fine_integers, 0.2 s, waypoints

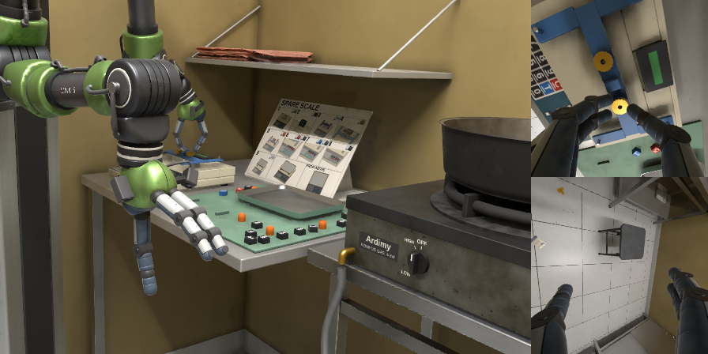R 335 -398 148, 48 -34 -81, 66 -47 59, 126, tips 0 -75 146, 12 74 147, -12 74 147. L 107 682 116, -1 -1 -100, 93 36 -2, 19, tips 0 19 146, 12 -17 147, -12 -17 146. Base. Camera 498 -1076 423, -8 97 -21, 99 9 5
33506,-39766,14808,22738,11776,3819,12610,0,-7493,14555,1151,7373,14670,-1151,7372,14670,10688,68200,11588,-17708,-25905,266,1887,0,1878,14554,1151,-1735,14672,-1151,-1704,14628,0,0,0

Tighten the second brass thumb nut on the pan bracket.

33541,-39771,14797,22737,11779,3822,12610,0,-7483,14560,1152,7360,14675,-1151,7360,14675,10740,68270,11631,-7910,-30358,-3,1948,0,1816,14580,1152,-1769,14683,-1152,-1739,14639,6,-10,-1
